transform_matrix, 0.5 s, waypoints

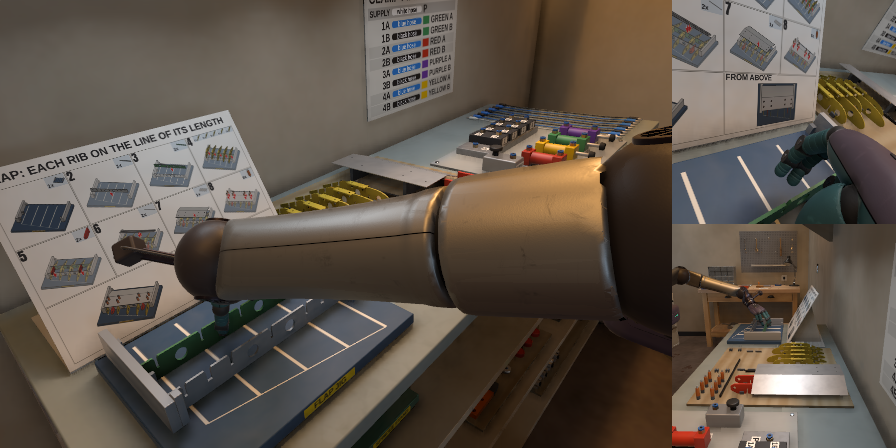R 552 344 61, 31 1 -95, 60 -78 19, 53, tips 16 12 124, 23 80 125, 7 80 125, -10 40 66, -21 39 59. Base. Camera 76 590 444, 63 -62 -46, -72 -69 -7
matrix: 0.739 0.601 0.306 0.552 0.629 -0.777 0.006 0.344 0.241 0.188 -0.952 0.061; gripper: 0.053; thumb: 0.016 0.012 0.124; index: 0.023 0.080 0.125; middle: 0.007 0.080 0.125; ring: -0.010 0.040 0.066; little: -0.021 0.039 0.059
base: 0.000 0.000 0.000

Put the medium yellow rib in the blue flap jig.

matrix: 0.845 0.442 0.300 0.551 0.478 -0.877 -0.054 0.335 0.240 0.189 -0.952 0.099; gripper: 0.052; thumb: 0.015 0.013 0.125; middle: 0.006 0.081 0.125; ring: -0.010 0.040 0.065
